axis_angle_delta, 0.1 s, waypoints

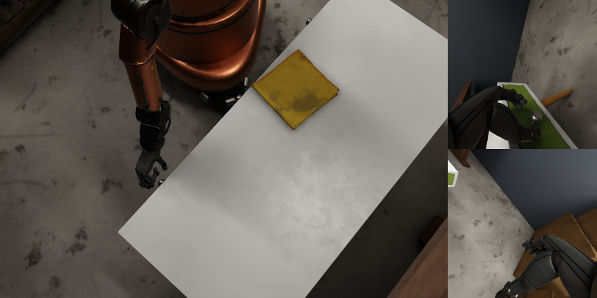R 428 -168 709, -1 0 -100, 100 0 -1, 81, tips 13 -10 103, 18 89 104, 3 90 105, -11 90 102. L 536 325 420, 0 44 -90, -100 -1 0, 46, tips 12 -10 105, 20 -68 105, 5 -69 105, -8 -34 55. Camera 595 685 1678, -18 -20 -96, -66 75 -3

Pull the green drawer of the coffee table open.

right position: 0.0 0.0 0.0; rotation: -0.63 -0.77 -0.13 0.4
left position: 0.1 1.7 -3.0; rotation: -0.27 -0.95 -0.15 0.1; gripper: 4.6; thumb: 0.0 0.1 0.0; index: 0.0 0.0 0.0; middle: 0.0 0.0 0.0; ring: 0.0 0.0 0.1
